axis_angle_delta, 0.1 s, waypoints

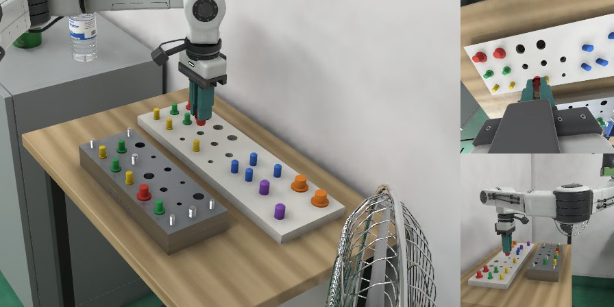R 817 102 893, 1 0 -100, 0 -100 0, 15. Base. Camera 120 -882 1560, 52 66 -54, 80 -59 5

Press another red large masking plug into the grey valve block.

position: -4.6 -2.8 0.0; rotation: -0.19 0.97 0.13 0.4; gripper: 0.0
